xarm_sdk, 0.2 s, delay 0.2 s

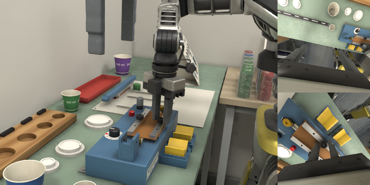R 305 34 915, 0 0 -100, -87 50 0, 29. L 302 393 1182, 0 0 -100, 0 -100 0, 110. Base. Camera 122 837 1261, 28 -90 -32, -95 -31 4
right.set_servo_cartesian([304.7, 34.4, 914.6, 179.9, 0.2, -119.7])
right.set_gripper_position(223)
left.set_servo_cartesian([302.3, 393.3, 1182.3, 180.0, 0.0, 0.1])
left.set_gripper_position(850)
base.move(0.0, 0.0, 0.0)

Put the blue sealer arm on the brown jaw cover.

right.set_servo_cartesian([305.0, 35.3, 914.6, 179.9, 0.2, -122.0])
right.set_gripper_position(138)
left.set_servo_cartesian([302.3, 393.4, 1182.2, 179.9, 0.0, 0.1])
